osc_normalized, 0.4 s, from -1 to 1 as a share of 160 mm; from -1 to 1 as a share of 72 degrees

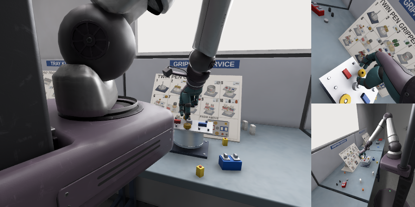R 463 40 119, -2 -1 -100, 77 64 -2, 32, tips 15 23 124, 24 70 125, 6 70 125, -10 41 66, -21 39 60. Base. Camera -107 -240 311, 78 58 -23, 60 -80 1

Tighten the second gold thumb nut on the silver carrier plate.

[0.004, -0.008, -0.016, 0.006, 0.000, 0.638, 0.33, 0.000, 0.000, 0.000, 0.000, 0.000, 0.000, 0.000, 0.000, 0.000, 0.000, 0.000, 0.000, 0.000, 0.000, 0.000, 0.000, 0.000, 0.000]
